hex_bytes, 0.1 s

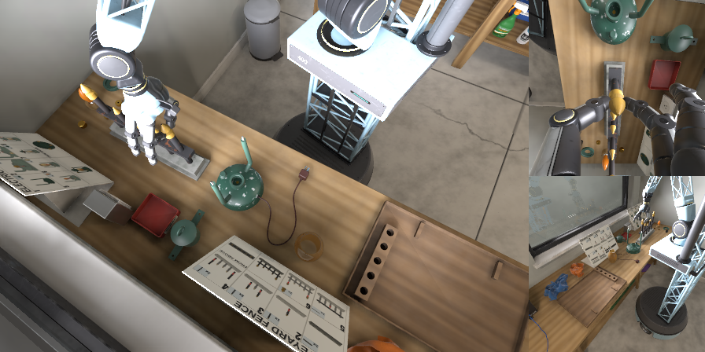R -324 701 420, -1 100 -4, -50 -4 -87, 15, tips 0 -21 175, 30 96 176, 0 17 177, -30 96 176. Base. Camera 974, -6 93 36, 100 6 0

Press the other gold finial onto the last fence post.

7FF80180C800800800FF4800800800800800800800800800800800800800800800
